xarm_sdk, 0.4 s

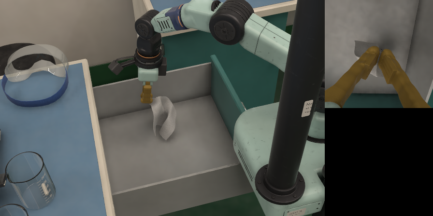R 339 317 144, 3 13 -99, 98 -20 0, 2. Camera -449 408 889, 70 -11 -71, -23 -97 -7
arm.set_servo_cartesian([339.4, 317.2, 144.2, 179.9, -7.6, 78.3])
arm.set_gripper_position(15)

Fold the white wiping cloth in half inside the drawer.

arm.set_servo_cartesian([331.5, 317.9, 152.4, 180.1, -7.0, 81.1])
arm.set_gripper_position(0)
